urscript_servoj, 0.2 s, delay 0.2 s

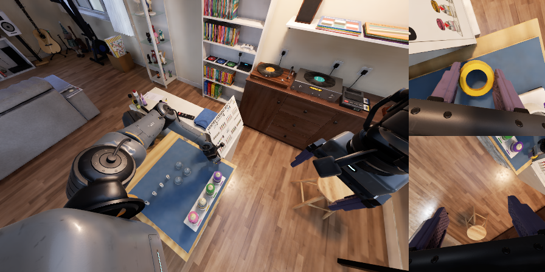R joints 150 -7 -130 86 -43 63 -172, 461 47 1424, 0 0 -100, 0 100 0, 94. L joints 49 57 -100 77 -22 -18 -74, 460 430 826, 33 2 -94, 7 -100 0, 51. Torso joints 771. Base. Camera 191 66 1734, 25 53 -81, 91 -42 0
servoj([2.6255, -0.1210, -2.2685, 1.4923, -0.7567, 1.1015, -3.0064]) # right
rq_move(0) # right
servoj([0.8582, 0.9884, -1.7516, 1.3397, -0.3883, -0.3066, -1.2884]) # left
rq_move(116) # left
set_torso([0.771])
set_base([0.000, 0.000, 0.0000])

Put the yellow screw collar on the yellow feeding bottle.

servoj([0.9372, 1.1416, -1.6778, 1.6329, -0.5805, -0.4519, -1.1070]) # left
rq_move(139) # left
set_base([0.000, 0.000, -0.0003])
